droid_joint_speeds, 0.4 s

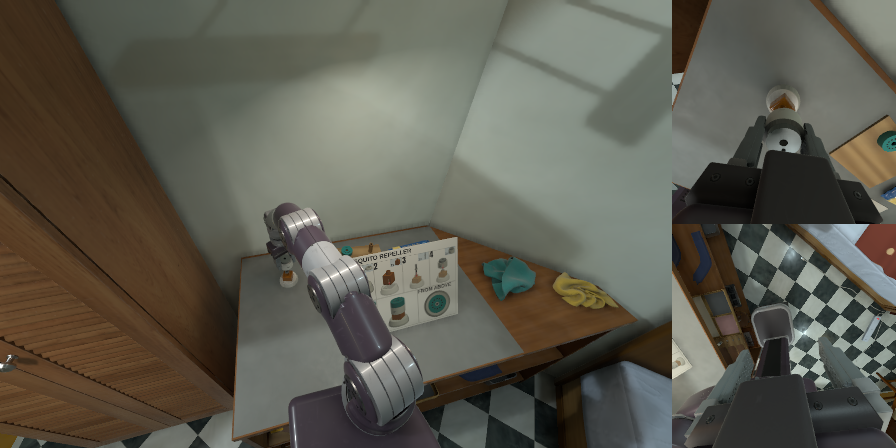R joints -7 -8 8 125 0 55 7, 311 -156 381, 0 0 -100, 0 -100 0, 94. L joints 107 65 12 52 0 52 10, -101 704 119, 0 -1 -100, 89 46 0, 50. Torso joints 791. Base. Head 77 43. Camera -43 84 873, 16 71 -68, 98 -22 0

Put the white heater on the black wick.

[0.00, 0.00, 0.00, 0.00, 0.00, 0.00, 0.00, 0.00, 0.02, 0.04, -0.01, -0.03, 0.01, 0.01, 0.00, 0.67, 0.000, 0.000, 0.000, 0.000, 0.00, 0.00]
